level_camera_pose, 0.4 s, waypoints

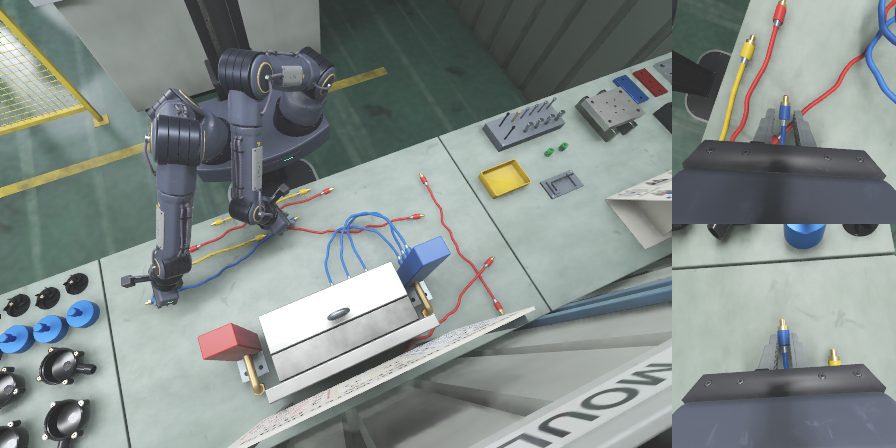R -501 986 178, -51 83 -24, -42 0 91, 15. L -140 980 422, 34 90 27, 61 0 -79, 26. Base. Camera 1019, 1 92 38, 100 -1 0
R375747294449583476458500591015 L465745356534590527561500421026 B500500500

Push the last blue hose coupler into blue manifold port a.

R375747294449583476458500591000 L465746356534590527561500421026
